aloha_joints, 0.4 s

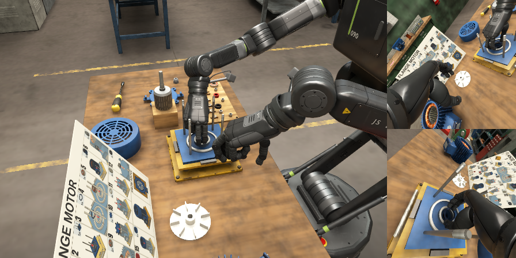R joints 63 3 -52 47 71 -66 -47, 589 34 81, 0 0 -100, 27 96 0, 33, tips 15 22 124, 24 70 125, 6 71 125, -10 42 56, -22 42 51. L joints 75 57 -63 90 78 -66 5, 562 304 242, -1 0 -100, -91 42 1, 62, tips 15 -8 124, 24 -85 125, 6 -85 125, -10 -40 66, -21 -39 60. Torso joints 305. Base. Camera 753 730 702, -15 -76 -64, -98 20 -1
[1.303, 1.001, -1.098, 1.575, 1.356, -1.147, 0.090, 0.65, 0.015, -0.008, 0.124, 0.024, -0.085, 0.125, 0.006, -0.085, 0.125, -0.010, -0.040, 0.066, -0.021, -0.039, 0.060, 1.095, 0.054, -0.910, 0.826, 1.240, -1.146, -0.813, 0.35, 0.015, 0.022, 0.124, 0.024, 0.070, 0.125, 0.006, 0.071, 0.125, -0.010, 0.042, 0.056, -0.022, 0.042, 0.051, 0.305, 0.000, 0.000, 0.000]

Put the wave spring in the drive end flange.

[1.303, 1.002, -1.098, 1.575, 1.356, -1.147, 0.090, 0.65, 0.015, -0.008, 0.125, 0.024, -0.085, 0.125, 0.006, -0.086, 0.125, -0.010, -0.040, 0.067, -0.021, -0.039, 0.060, 1.095, 0.054, -0.910, 0.827, 1.240, -1.147, -0.813, 0.37, 0.015, 0.021, 0.124, 0.024, 0.072, 0.125, 0.006, 0.072, 0.125, -0.011, 0.043, 0.056, -0.022, 0.042, 0.051, 0.305, 0.000, 0.000, 0.000]
